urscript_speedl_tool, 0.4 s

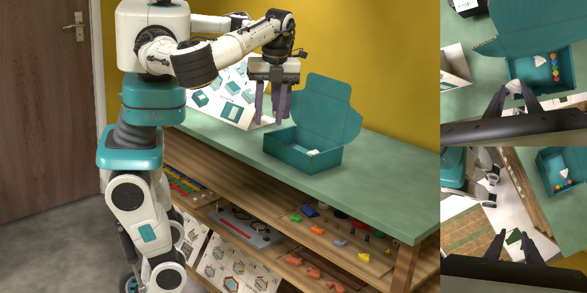R 146 461 1250, -1 100 9, 100 0 10, 43. L 234 580 1646, 8 99 8, 58 2 -82, 43. Base. Camera 722, 2 40 92, 100 -4 0

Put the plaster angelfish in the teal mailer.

speedl(in_tool([0.000, 0.000, 0.000, 0.00, 0.00, 0.00]), a=5) # right
rq_move(168) # right
speedl(in_tool([-0.024, 0.252, 0.067, -0.01, 0.10, -0.10]), a=5) # left
rq_move(181) # left
set_base([0.000, 0.000, 0.000])
